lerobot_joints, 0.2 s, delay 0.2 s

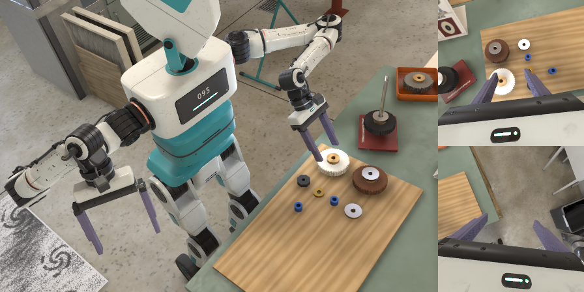R joints 146 81 -103 112 98 -115 54, 368 -443 340, 31 -14 -94, -42 -91 0, 128. L joints 90 56 -86 134 63 -88 79, 451 204 140, 50 2 -87, 3 -100 -1, 74. Torso joints 382. Camera 982 -548 1166, -57 39 -72, 68 72 -15
{"right_j1.pos": 146.4, "right_j2.pos": 80.8, "right_j3.pos": -102.7, "right_j4.pos": 112.3, "right_j5.pos": 98.0, "right_j6.pos": -115.1, "right_j7.pos": 54.2, "right_grip.pos": 100, "left_j1.pos": 89.8, "left_j2.pos": 56.2, "left_j3.pos": -85.6, "left_j4.pos": 133.8, "left_j5.pos": 63.4, "left_j6.pos": -87.8, "left_j7.pos": 79.1, "left_grip.pos": 58, "t1.pos": 381.9}

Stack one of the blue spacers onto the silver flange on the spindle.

{"right_j1.pos": 146.4, "right_j2.pos": 81.0, "right_j3.pos": -102.7, "right_j4.pos": 112.5, "right_j5.pos": 98.0, "right_j6.pos": -115.0, "right_j7.pos": 54.3, "right_grip.pos": 100, "left_j1.pos": 88.4, "left_j2.pos": 41.4, "left_j3.pos": -88.2, "left_j4.pos": 128.8, "left_j5.pos": 59.6, "left_j6.pos": -87.0, "left_j7.pos": 82.0, "left_grip.pos": 53, "t1.pos": 383.1}
